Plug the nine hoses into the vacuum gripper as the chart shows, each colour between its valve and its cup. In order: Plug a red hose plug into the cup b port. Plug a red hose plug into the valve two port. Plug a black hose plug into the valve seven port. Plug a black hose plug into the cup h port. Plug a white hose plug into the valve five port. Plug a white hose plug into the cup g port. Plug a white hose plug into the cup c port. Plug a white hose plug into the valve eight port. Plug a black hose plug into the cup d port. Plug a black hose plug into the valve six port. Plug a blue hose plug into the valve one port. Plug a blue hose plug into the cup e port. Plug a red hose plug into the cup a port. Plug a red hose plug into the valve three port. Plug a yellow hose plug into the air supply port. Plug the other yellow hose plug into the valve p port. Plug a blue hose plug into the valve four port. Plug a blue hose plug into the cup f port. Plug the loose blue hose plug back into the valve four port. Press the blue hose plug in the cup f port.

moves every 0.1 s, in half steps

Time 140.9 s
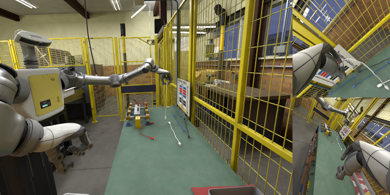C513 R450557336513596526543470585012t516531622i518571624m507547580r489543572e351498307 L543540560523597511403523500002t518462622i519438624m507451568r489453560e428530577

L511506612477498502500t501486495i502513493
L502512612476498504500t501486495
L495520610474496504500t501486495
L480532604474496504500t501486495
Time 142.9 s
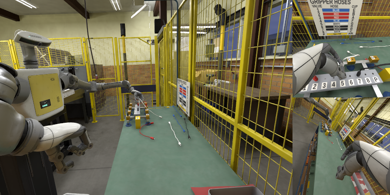C513 R450556336513596526543470585012t516531622i518571624m507547580r489543572e352499307 L476590603508583445403494477001t518462622i519438624m507451568r489453560e362547610

L471552501t501486495
L492536498t501488495i502511495
Lt500492497i501507497
Lt500494498i501506498
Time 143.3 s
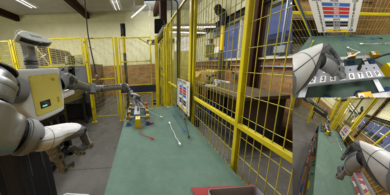C513 R450557336513596526543471585012t516531622i518571624m507547580r489543572e352499307 L474596603507582444403493477002t518462622i519437624m507451568r489453560e359550609

Lt500494498
Lt500494498
Lt500494498
hold
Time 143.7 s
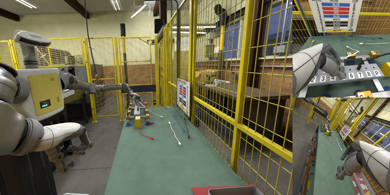C513 R450556336513596526543470585012t516531622i518571624m507547580r489543572e352499307 L474596603507582444403493477002t518463622i519437624m507451568r489453560e359550609

L499498498
L499498498
hold
hold
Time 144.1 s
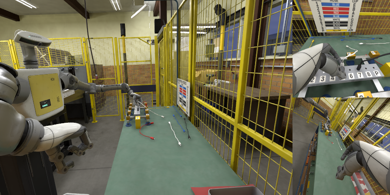C513 R450556336513596526543470585012t516531622i518571624m507547580r489543572e352499307 L474596603507582444403493477002t518463622i519437624m507451568r489453560e359550609

hold
hold
hold
hold
